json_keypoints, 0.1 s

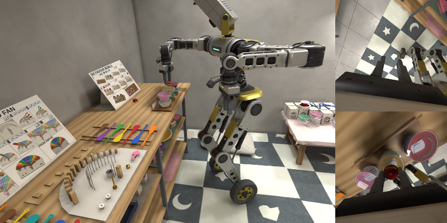R 387 -176 152, 0 0 -100, -76 -65 0, 37. L 265 419 166, 0 0 -100, -15 -99 0, 32. Base. Camera 675 1127 552, -18 -89 -43, -97 24 -9
{"right": {"points": [386.2, -175.2, 272.1, 408.2, -157.4, 152.1, 364.9, -193.9, 152.1]}, "left": {"points": [265.3, 419.6, 286.1, 261.1, 393.5, 166.2, 268.9, 445.3, 166.1]}, "base": [0.0, 0.0, 0.000]}

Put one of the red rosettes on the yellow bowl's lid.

{"right": {"points": [385.4, -176.1, 262.1, 405.4, -160.3, 142.3, 367.6, -191.2, 141.9]}}
